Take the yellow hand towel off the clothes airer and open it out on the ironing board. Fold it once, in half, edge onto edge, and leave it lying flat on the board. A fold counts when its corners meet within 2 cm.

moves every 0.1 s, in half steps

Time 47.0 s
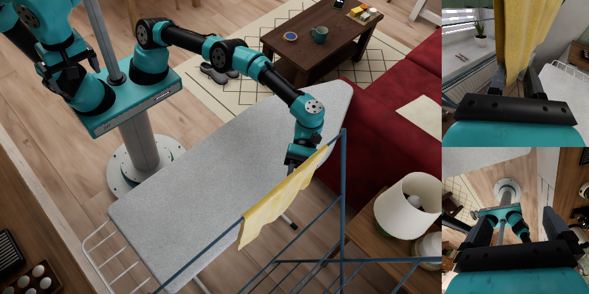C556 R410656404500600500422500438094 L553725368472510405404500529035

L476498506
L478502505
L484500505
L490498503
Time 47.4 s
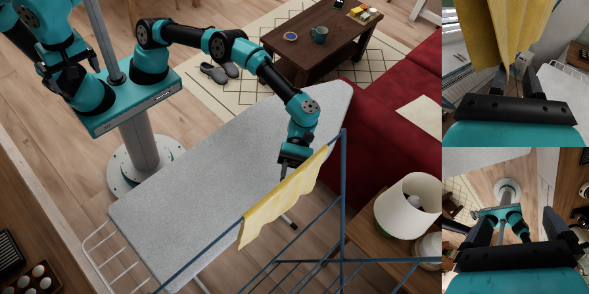C556 R410655404500600500422500438094 L548725369472510405404500528032

L494500500
hold
hold
hold
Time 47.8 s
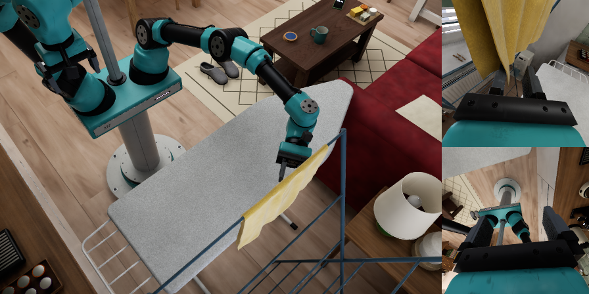C556 R410655404500600500422500438094 L548725369472510405404500529032

hold
L500500500500500500469
hold
hold
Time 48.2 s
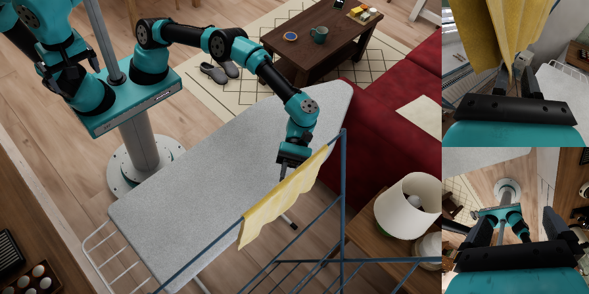C556 R410655404500600500422500438094 L548725369472510405404500529021

hold
hold
hold
hold
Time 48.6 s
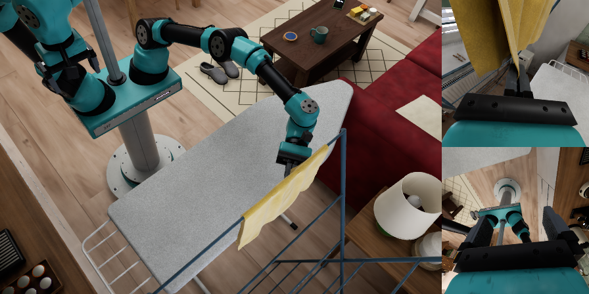C556 R410655404500600500422500438094 L548725369472510405404500529002

hold
hold
hold
hold
R500504498500498498500 L496498504
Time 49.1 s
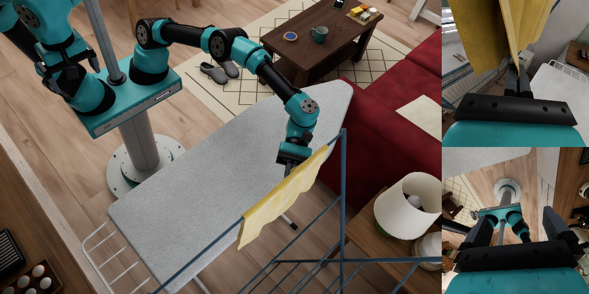C556 R410655404500600500422500438094 L548725369472510405404500529002

R500510498498498496500 L493496511
R500516498495496492500 L485490517502500502500
R500522496495492488500 L479486521502500504500
R500530494495490484500 L472478526504500506500
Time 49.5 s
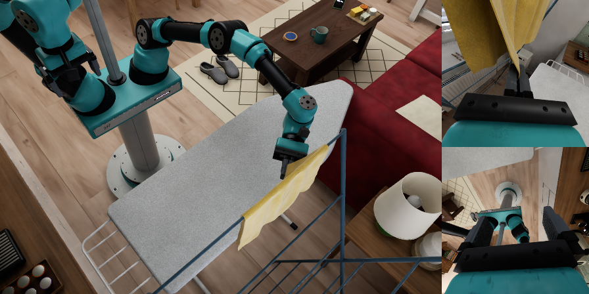C556 R410659403506600497424503435094 L545723372472510405404499528002

R502536496493488482500 L466474530507498512500
R504544496489486479500 L458462537509498515500
R506552496488484473500 L453454541511498519500
R508558495488480469500 L447448544514498525500
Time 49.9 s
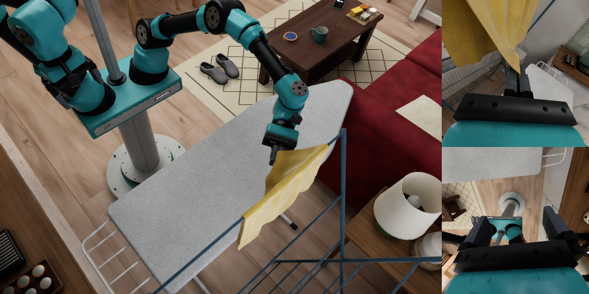C556 R411669402522597492433510427094 L536715380472513405404486526002

R508564495486478467500 L441440548516498529500
R510566497484478465500 L441432548518496533500
R514566501484478465500 L441430542521496537500
R516564505486478467500 L438426538523496541500
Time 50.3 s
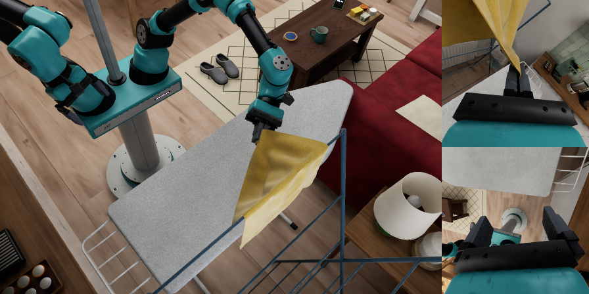C556 R413681401545589488447515416094 L525703389471518406409463521002

R519562507486480469497 L440428534523494541500
R521560511486480467500 L442428530521492541500
R525558516488480469496 L444430526521492541500
R529556518488482471500 L445432522521492541500
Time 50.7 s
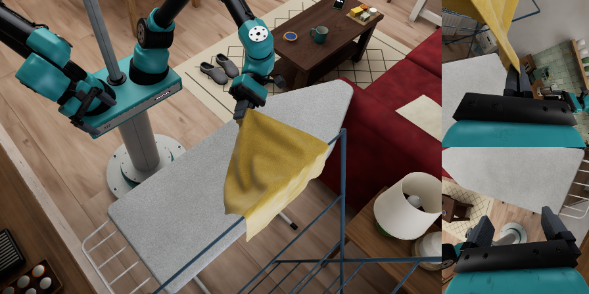C556 R419697404569572488467516407089 L510685398469525408427432506002

R529554520488482473496 L445432520521490541500
R527548520488484477500 L451438515519490537500
R527542520491486479500 L455442511516490535500
R530540522493486478497 L457444509516490535500
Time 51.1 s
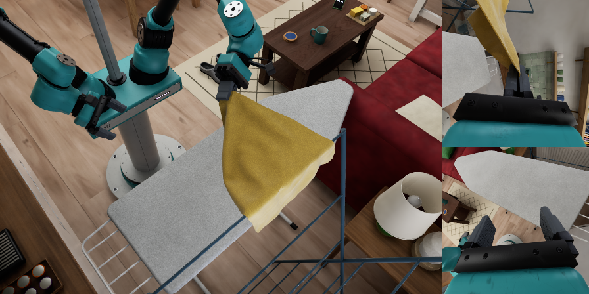C556 R425708408582556492482513403085 L499671401468529410449414490002

R530540522491484479500 L457444509516490535500
R530538524491484479497 L457446509516490533500
R530538524491486479500 L456444507516490533500
R530540524491486479500 L455442509516490535500
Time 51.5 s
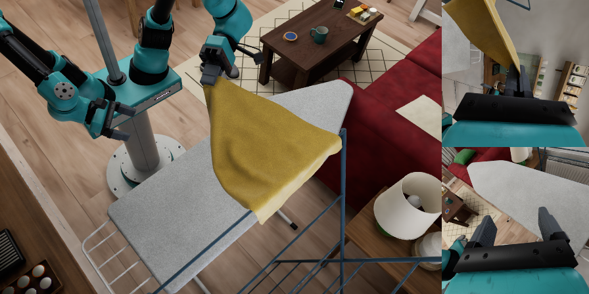C556 R432716414591542497494507400079 L489658403467532411474406476002

R527534520493486480500 L460452507514492531500
R523532518493486482497 L464454506512492527500
R519526515495490484500 L472464506510494523500
R515520513495492488500 L476472506509496517500
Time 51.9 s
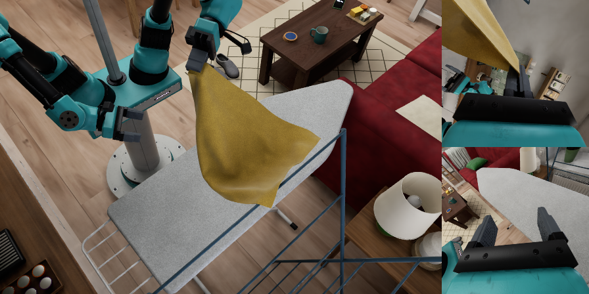C556 R437723417595531503502502400076 L482649405465533412494406467002

R511514509495494492500 L482480503507496514500
R506508506498496494500 L488486501505496510500
R502504504 L496492500
hold
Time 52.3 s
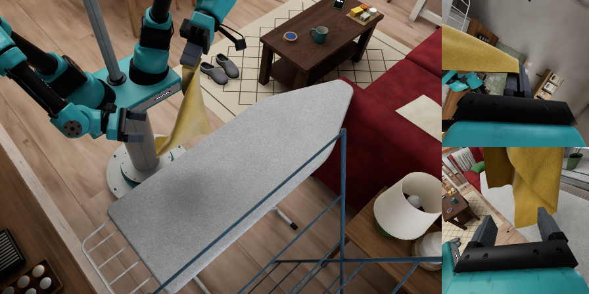C556 R439725419596526506506500400076 L479646405464535413503408462002

R500500500
hold
hold
hold
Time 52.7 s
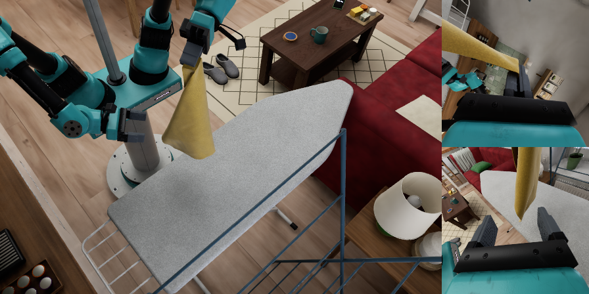C556 R439725419596526506506500400076 L479645405464534413503408462002

hold
hold
hold
hold
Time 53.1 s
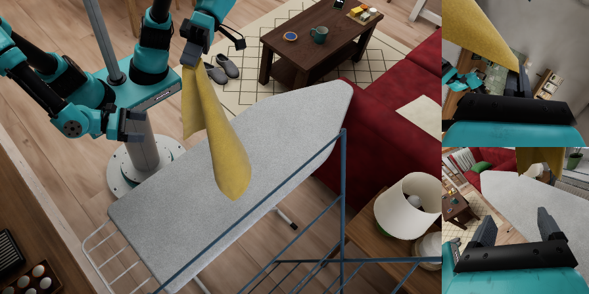C556 R439725419596526506506500400076 L479645405464534413503408462002

hold
hold
hold
hold
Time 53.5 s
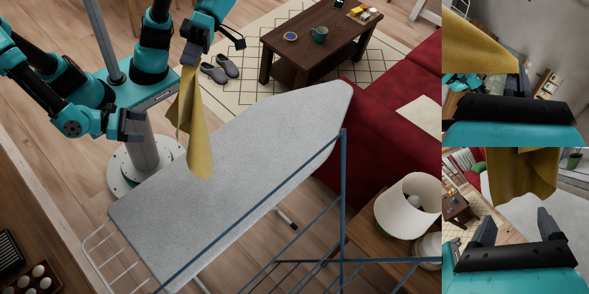C556 R439725419596526506506500400076 L479645405464534413503408462002

hold
hold
hold
hold
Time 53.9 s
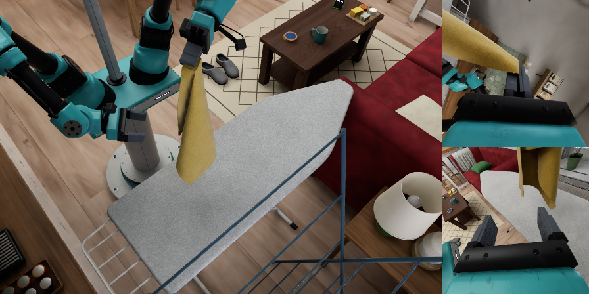C556 R439725419596526506506500400076 L479645405464534413503408462002

hold
hold
hold
hold
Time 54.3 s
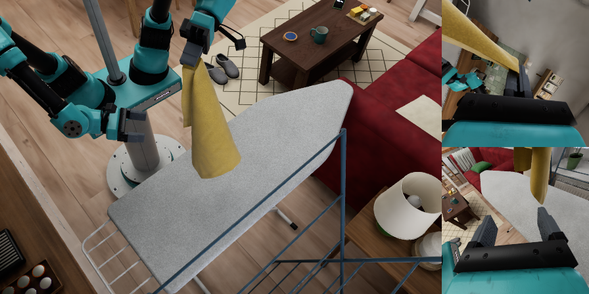C556 R439725419596526506506500400076 L479645405464534413503408462002

hold
hold
hold
hold
